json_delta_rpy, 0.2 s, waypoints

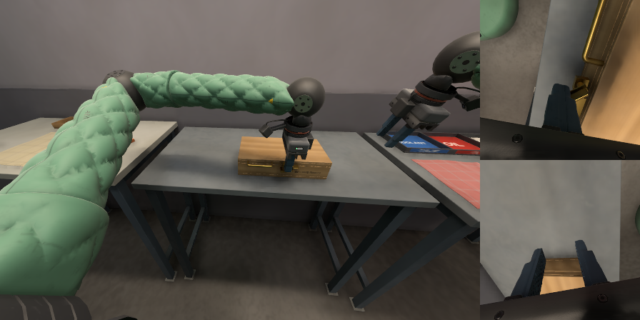R 677 -276 162, 24 14 -96, -95 -18 -26, 40. L 566 -11 78, 6 1 -100, 98 19 6, 0. Head 16 34. Camera 146 22 377, 79 23 -57, 28 -96 0

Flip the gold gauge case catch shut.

{"right": {"position": {"x": -0.5, "y": 0.6, "z": 0.3}, "rotation": {"roll": -0.5, "pitch": 0.3, "yaw": 0.0}}, "left": {"position": {"x": 6.3, "y": -3.8, "z": 0.6}, "rotation": {"roll": -0.1, "pitch": -0.1, "yaw": 0.4}, "grip": 0.01}, "head": {"pan": -0.1, "tilt": 0.0}}
